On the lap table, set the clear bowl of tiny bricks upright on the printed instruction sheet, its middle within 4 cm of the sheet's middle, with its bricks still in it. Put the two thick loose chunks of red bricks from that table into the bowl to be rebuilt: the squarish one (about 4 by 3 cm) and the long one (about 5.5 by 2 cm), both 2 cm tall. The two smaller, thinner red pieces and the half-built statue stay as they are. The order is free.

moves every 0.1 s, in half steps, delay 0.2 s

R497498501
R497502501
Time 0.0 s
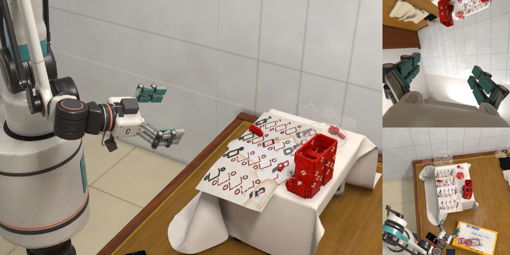C533 R488692553587523544465465587120e407586573

R497512501e500514500
R497526501e498530504
R497538501e499540502
R496546503e509544486
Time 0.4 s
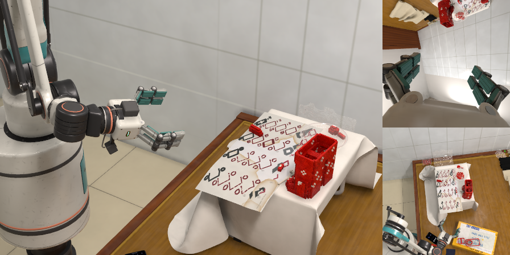C533 R488696553587523544465465587120e407590572

R497542501e504542491
R497540501e501542498
R496538503e499540502
R497536501e499538502
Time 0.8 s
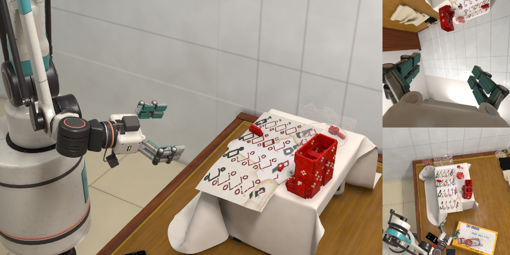C533 R488705553587523544465465587120e408597571

R497534501e499536502
R497532501e498536504
R499534502e498538504
R498538504e500540500
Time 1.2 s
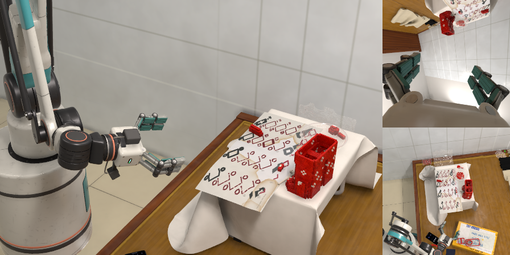C533 R488714553587523545465465587120e408606570

R497536501e498538504
R497524501e491532514
R497510501e489520519
Re496506509
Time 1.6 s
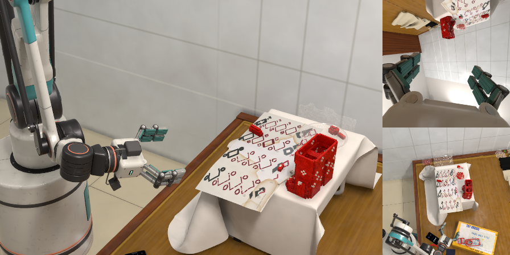C533 R488722553587523544465465587120e408614571

hold
hold
hold
R501502512496496500460
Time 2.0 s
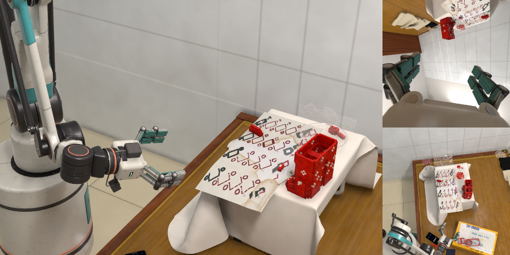C533 R488723554587523545465465587120e407617573

R506504525489492499460
R514508540482490500460
R519512553477486502460
R522516561472482502460
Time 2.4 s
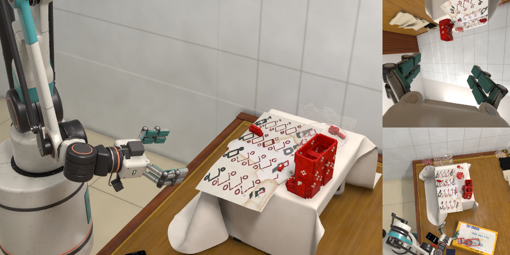C533 R489724557585526547461470587112e407617574

R523516564470480503460
R524516565470480503462
R523516564471480501500
R522514561471480501500
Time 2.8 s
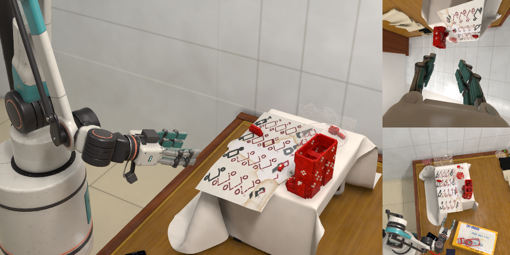C533 R495728571577538551450487585049e407615582

R523514560470480503500
R523516560470480503500
R523514560471480501500
R522514557471480501500
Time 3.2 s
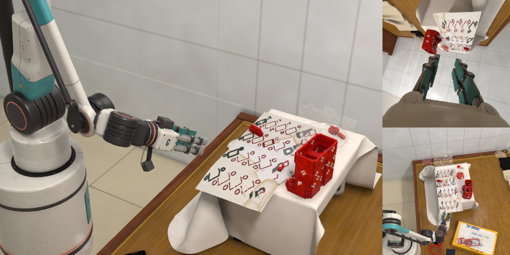C533 R501732584568552552437505577040e405613591

R520514556471480501500
R522514557471480501500
R523514555471480501500
R521514554471480501500
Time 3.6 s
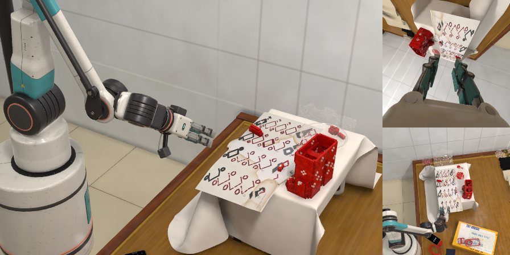C533 R506736597559565549425520563040e402612596

R519512553471480501500
R520512552471480501500
R520512552471480501500
R523514553472482502500
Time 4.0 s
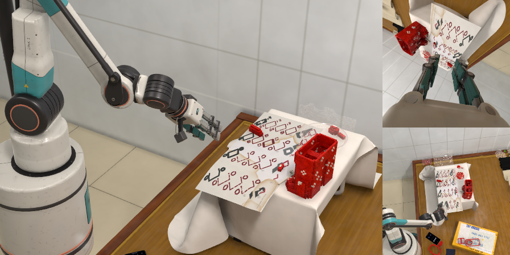C533 R511740609551576541416532545040e402612599

R523516558472482502500
R527518568472480502500
R532520577472480502500
R533522580472480502500
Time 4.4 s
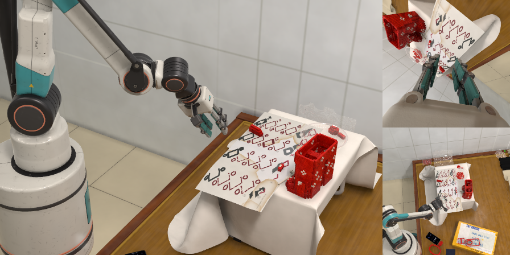C533 R517744622544585529411538524040e406613602

R531522579472480502500
R530520576472480502500
R530520572472480502500
R529520569471480501500
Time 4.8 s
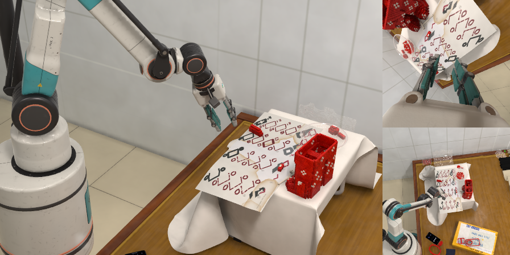C533 R526750642538592513408538498040e421616610

R530520567471480501500
R527520564472480502500
R525518563472480502500
R526518561472480502500
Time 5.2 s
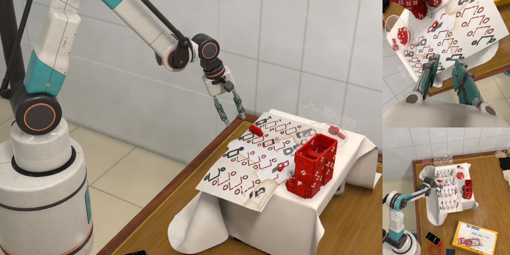C533 R532755656536593499409535478040e429620619

R526518561472480502500
R526518561470480503500
R526518561470480503500
R527518559471480501500
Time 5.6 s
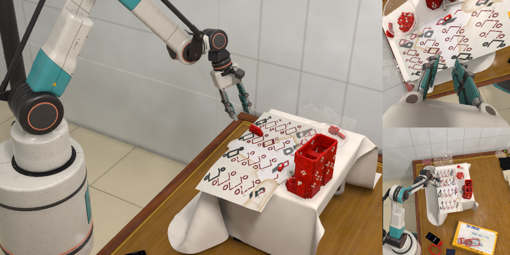C533 R538759670535592484413525458040e439628631

R527518559471480501500
R527516559472480502500
R524516556475480501500
R522518542478484500500
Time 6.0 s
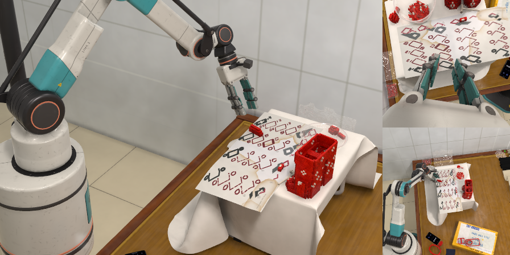C533 R545764684537587468421511440040e447639645

R519518529482488500500
R515518510
R508514497
R503506493500500500500
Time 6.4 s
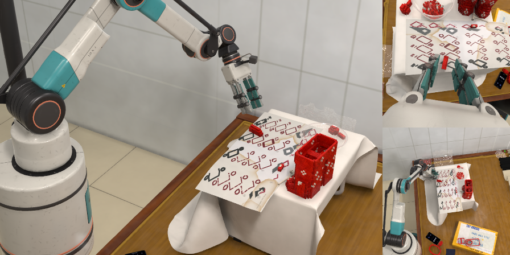C533 R550769693540582458428500431040e452650655

hold
hold
hold
hold
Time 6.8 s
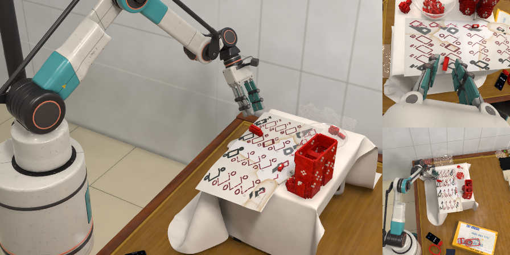C533 R551771692540582458428500431040e453652656

hold
R499494497
hold
R499494497
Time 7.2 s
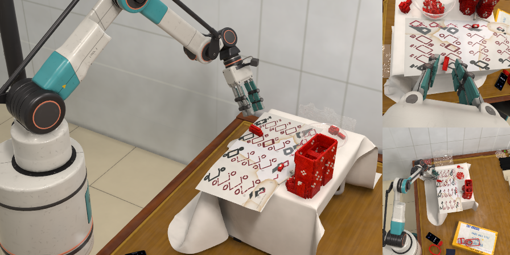C533 R551770692540582458428500431040e453652656

hold
hold
R501506494
R503518488
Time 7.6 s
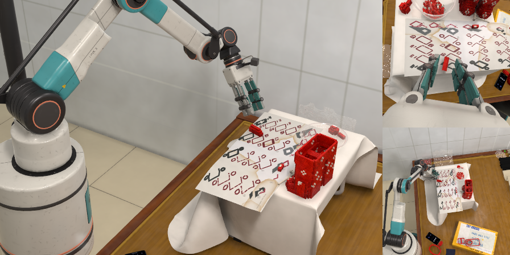C533 R551770692540582458428500431040e453652656

R507530486
R510536483
R510534483
R510528485
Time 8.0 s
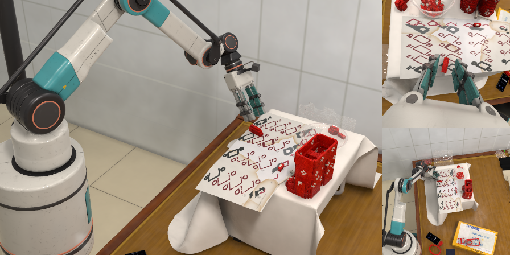C533 R552776690540582458428500431040e455654656

R509522486
R508520488
R507516490
R506510492
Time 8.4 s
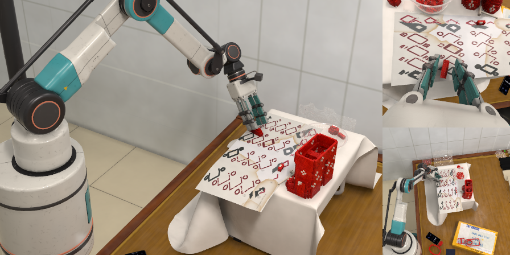C533 R554782687540582458428500431040e458659657

hold
R499498497
R499496497500500500460
hold
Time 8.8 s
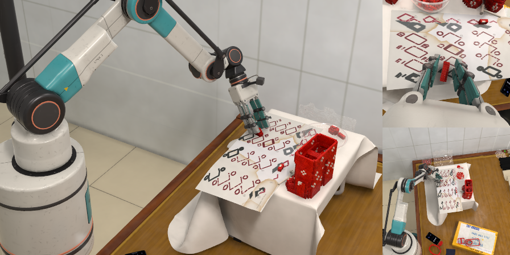C533 R555785686540582458428500431040e460661657

hold
hold
hold
hold
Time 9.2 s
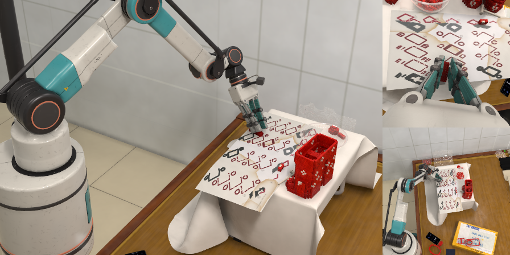C533 R556785686540582458428500431017e460661657

R497484501
R496470500
R497454501
R504442500
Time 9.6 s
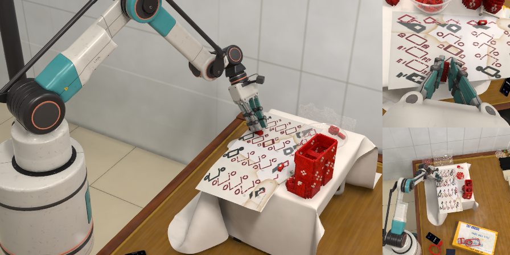C533 R555783686540582458428500431017e460660656

R522442491
R542448478
R565462467502498501500
R580472458
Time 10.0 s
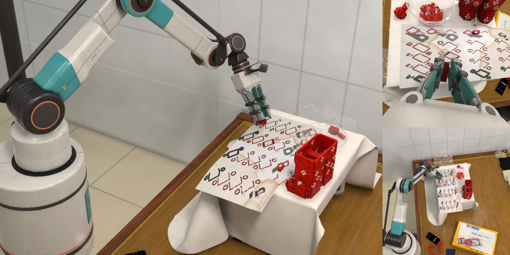C533 R560770684539582458428499431017e458654652

R588480455501498498500
R588482455
R588484455501498498500
R589486454501496498500
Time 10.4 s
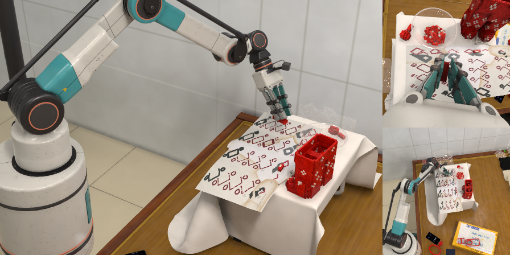C533 R577766676539583459428499430017e463656648

R589488454
R588490455501498498500
R579490460
R568494464501498498500
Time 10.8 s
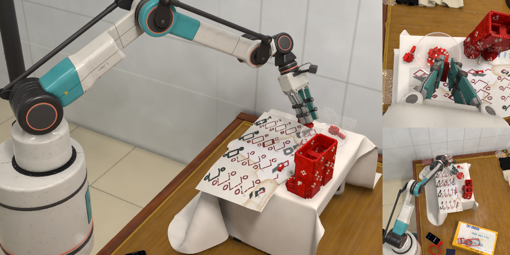C533 R599764665539583460429500429017e474667642

R554500470
R541508475
R526510483500498500500
R511510490500498500500
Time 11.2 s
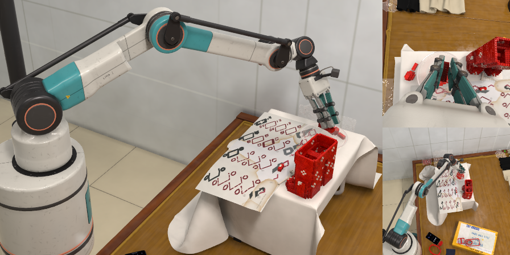C533 R611764659540583461430500429017e479675639

R503506493
hold
hold
hold
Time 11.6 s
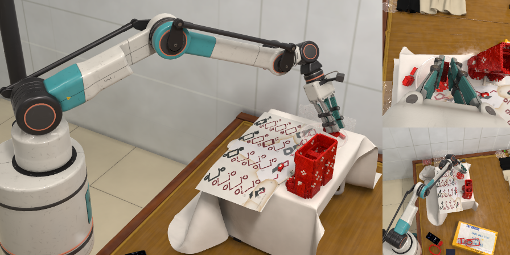C533 R614766657540583461430500428017e481679638

R498508499
R498520499
R499528497
R499530497
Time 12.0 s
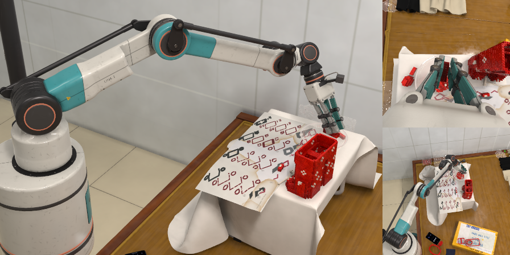C533 R614768657540583461430500428017e481680638

R499524497
R498516499500500500515
R498506499500500500513
hold
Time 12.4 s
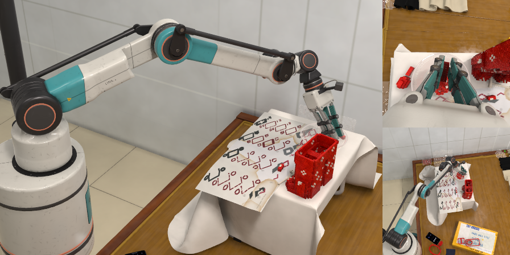C533 R614774657540583461430500428017e482684639

hold
hold
hold
hold
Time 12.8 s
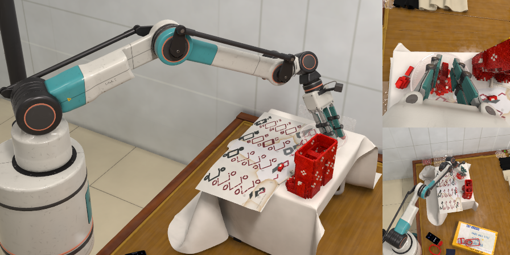C533 R614775657540583461430500428030e483684639

hold
hold
R496484500
R491470505
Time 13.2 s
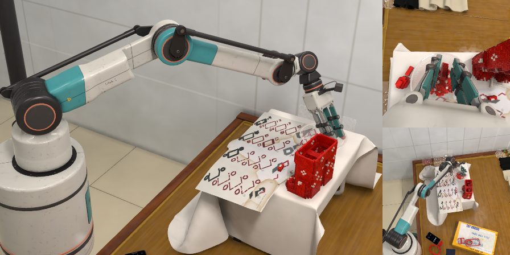C533 R614775657540583461430500428030e483684639

R483456507
R478446509503500499500
R470452508510504498500
R465464503518508495500
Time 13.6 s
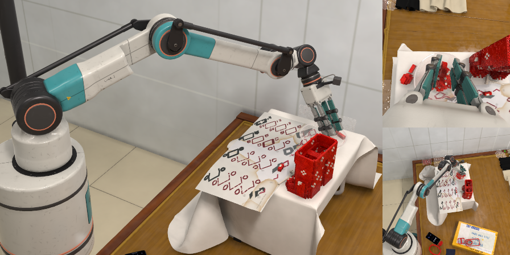C533 R612768659540583461430500428030e481680639

R465476499526512492500
R464486496530514492500
R461494493532514493500
R460496492532514493500
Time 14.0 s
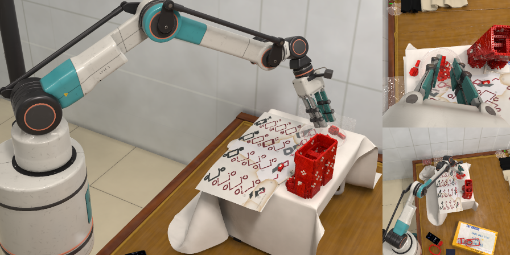C533 R604762660542586471426514435030e475665636

R458498491532514493500
R457500493532514493500
R460502492532512493500
R460504492532512493500
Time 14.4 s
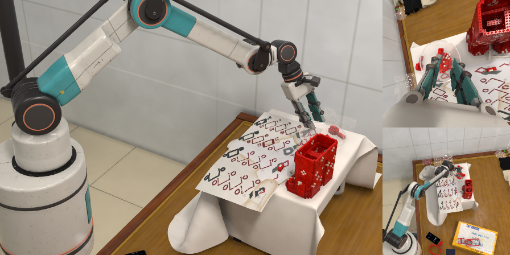C533 R595762659545589488421533449030e468653631

R460504492532514493500
R461506493530514492500
R469510494528512493500
R478514496525510494500
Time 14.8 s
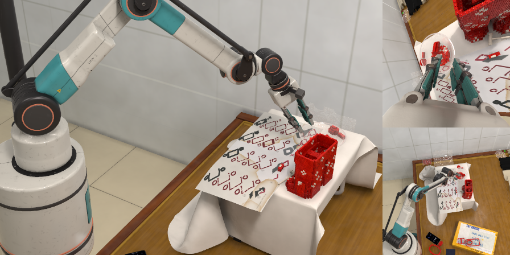C533 R586763657550586505419549467030e463644625

R493516497514506498500
R503514499
hold
hold
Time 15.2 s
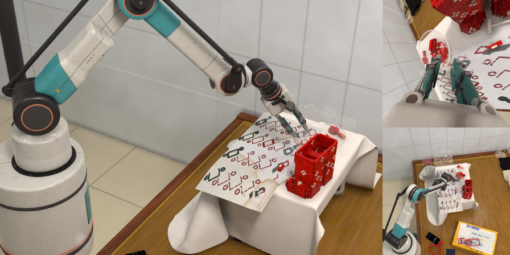C533 R583767657554583514419555480030e462643623

hold
hold
R504508502
R507518503
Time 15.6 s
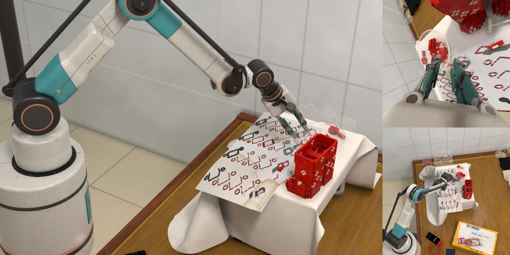C533 R583768657553584513419555479030e463644623

R509526504
R511530505
R513526506
R512522503
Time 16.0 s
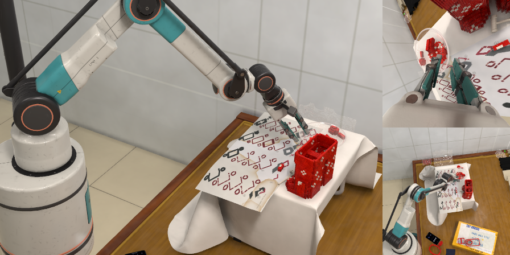C533 R585773658553584513419555479030e465647624

R510518502
R511518501
R511514501
R508510502
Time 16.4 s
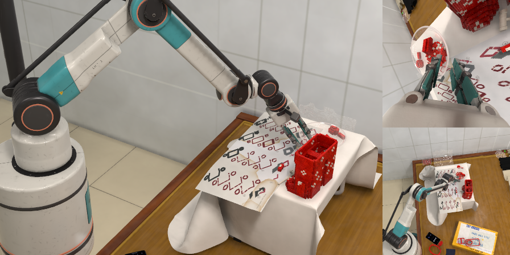C533 R588778659553584513419555479030e469652625

R504504500
hold
hold
R498496499501500498470
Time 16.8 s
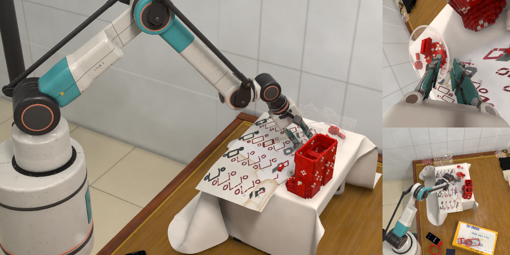C533 R590781660553584513419555479030e471655626

hold
R498498499500500500500
hold
hold
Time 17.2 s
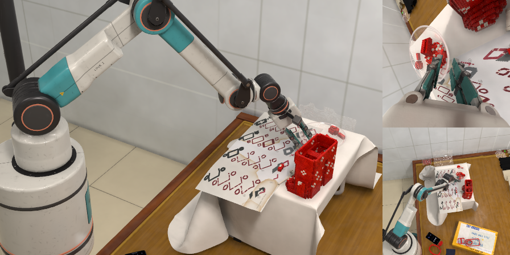C533 R590781660554583514419555480019e471655626

hold
hold
hold
R498484499
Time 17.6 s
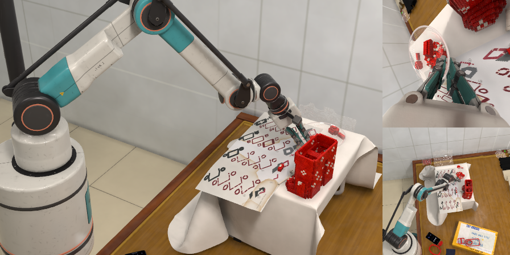C533 R590781660554583514419555479010e471655626

R495470497
R485462495
R473460492
R454466489
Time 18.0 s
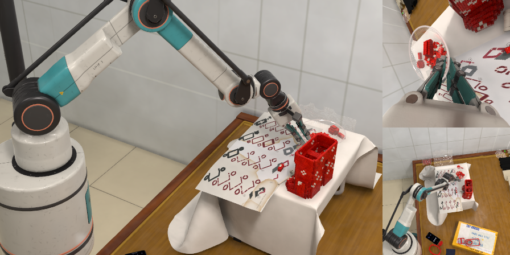C533 R589777659553584513419555479010e470653626

R438476486
R425484484
R422488483
R420492482
